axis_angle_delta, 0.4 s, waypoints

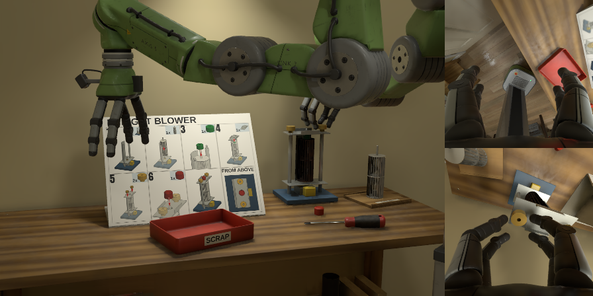R 556 -473 1081, 15 -3 -99, 21 98 0, 35, tips 18 -25 147, 18 26 147, -18 25 146, -18 -25 146. L 516 279 1113, 0 0 -100, 45 -89 0, 126, tips 18 74 147, 18 -74 147, -18 -74 147, -18 74 147. Base. Camera -372 916 1298, 68 -71 -18, -72 -69 0

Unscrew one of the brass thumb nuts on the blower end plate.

right position: -1.0 -1.1 0.0; rotation: 0.00 0.00 -1.00 54.8; gripper: 3.4; index: 0.0 0.0 0.0; middle: 0.0 -0.1 0.0; ring: 0.0 0.0 0.0
left position: 0.0 0.0 0.0
